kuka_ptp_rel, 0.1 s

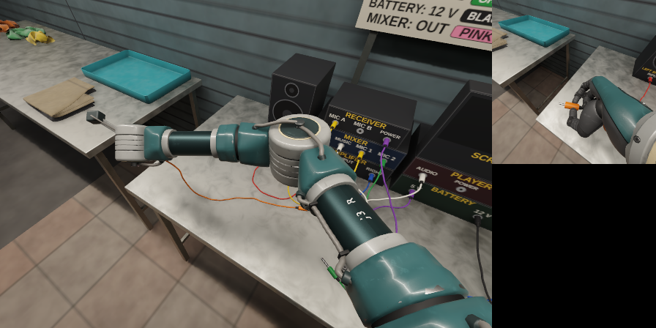R joints 83 -7 -96 72 -139 68 -56, 605 273 182, 15 49 -86, 93 -36 -5, 2, tips 16 33 107, 19 56 108, 7 45 62, -10 43 56, -22 42 51. Torso joints 712. Base. Camera 133 -3 651, 67 -3 -74, -5 -100 0

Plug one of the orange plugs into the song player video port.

PTP_REL {A1 0.22, A2 3.63, A3 0.31, A4 4.85, A5 1.36, A6 2.98, A7 1.99}
GRIP(0.0)
SET_thumb({thumb_x 0.0, thumb_y 1.0, thumb_z -1.0})
SET_index({index_x 0.3, index_y -1.5, index_z -1.1})
